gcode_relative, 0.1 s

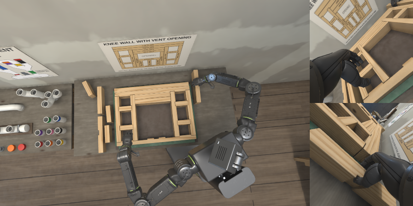R 524 -260 64, -1 0 -100, 41 91 -1, 24, tips 13 19 104, 17 56 105, 4 56 105, -11 56 102, -23 55 91. L 384 421 249, 0 -1 -100, -88 48 0, 48, tips 13 -9 104, 18 -70 105, 3 -69 105, -10 -70 102, -23 -72 92. Base. Camera 311 263 1460, 18 -9 -98, -49 -87 0

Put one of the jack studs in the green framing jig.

T1 G91 G1 X-0.1 Y0.2 Z10.2 A0.0 B0.1 C0.9 S9.0
T2 G91 G1 X0.0 Y0.0 Z0.0 A0.0 B0.0 C0.0 S48.3
